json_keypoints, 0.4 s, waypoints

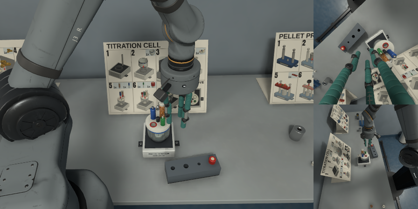R 410 -244 190, 0 0 -100, -12 99 0, 37. Base. Camera -68 -196 702, 73 2 -69, 0 -100 -3
{"arm": {"points": [409.6, -244.1, 310.0, 413.1, -272.0, 189.9, 406.1, -215.8, 190.1]}, "base": [0.0, 0.0, 0.000]}

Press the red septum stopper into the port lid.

{"arm": {"points": [367.9, -307.0, 268.5, 383.9, -330.4, 148.6, 352.2, -283.5, 148.5]}, "base": [0.0, 0.1, 0.000]}
